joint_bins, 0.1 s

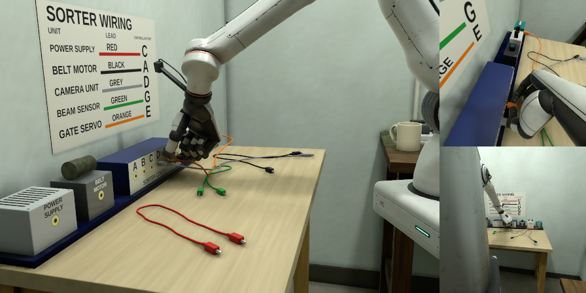R joints 17 24 100 -45 54 120, 663 -255 41, 51 8 -86, -47 -81 -35, 0, tips 21 51 153, 26 80 156, 9 64 89, -14 60 80, -31 60 72. Torso joints 382. Base. Camera 643 814 303, -10 -97 -20, -99 10 -3

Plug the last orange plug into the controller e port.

128 130 125 128 132 128 0 128 128 128 128 128 128 128 128 128 128 128 128 128 128 128 128 128 128 128
